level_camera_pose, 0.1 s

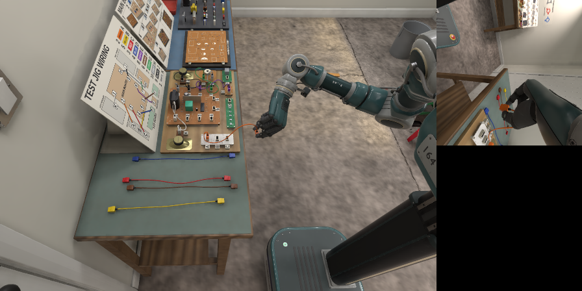R 138 661 516, -69 72 -13, 19 0 -98, 3, tips 15 34 124, 16 60 125, 6 45 63, -10 42 56, -22 42 51. Base. Camera 1550, 1 82 57, 100 -1 0
R535665379431572487519500402003t500500500i500500500m500500500r500500500l500500500 B500500500

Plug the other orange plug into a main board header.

R530661378431572489515500401000t501514496i502487496r500499500l501499500
